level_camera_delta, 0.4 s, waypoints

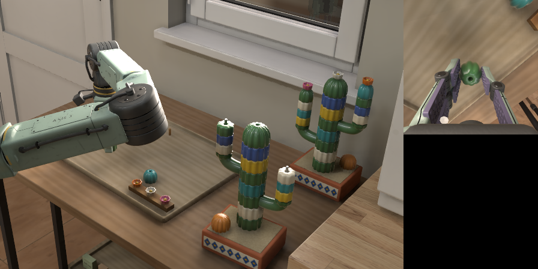R -224 787 1298, 0 100 0, -1 0 -100, 33. Base. Camera 860, 1 50 86, 100 -3 0

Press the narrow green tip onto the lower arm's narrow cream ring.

R582389489500498500489
